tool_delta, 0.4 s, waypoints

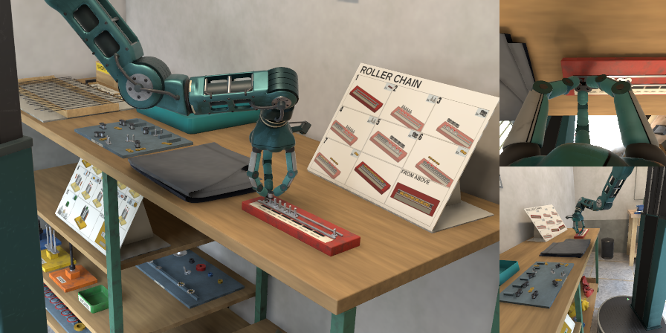R 57 498 1288, 0 100 0, 14 0 -99, 15, tips 0 -15 152, 13 8 152, -14 8 152. Base. Camera 551, 1 33 94, 100 -3 0

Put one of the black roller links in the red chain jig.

R498502501500500500485t500502499i497501499m504497498 B500500500
